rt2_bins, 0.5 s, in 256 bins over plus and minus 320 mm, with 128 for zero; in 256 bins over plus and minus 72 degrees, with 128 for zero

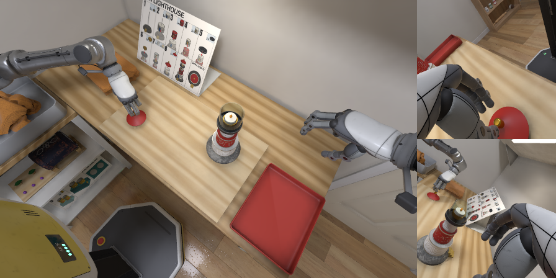R 644 -350 1130, 8 27 -96, 28 92 28, 56, tips 13 15 134, 26 86 135, 6 87 135, -11 43 71. L 502 261 887, 0 0 -100, 26 97 0, 28, tips 15 -28 134, 25 -73 135, 7 -73 135, -11 -43 71. Base. Camera 324 -247 1537, 36 24 -90, 60 -80 3

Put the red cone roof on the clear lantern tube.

0 128 128 128 128 128 128 118 128 128 128 128 128 128 128 128 128 128 128 128 128 128 118 128 128 128 207 128 126 128 128 130 128 128 130 128 128 128 128 128 128 128
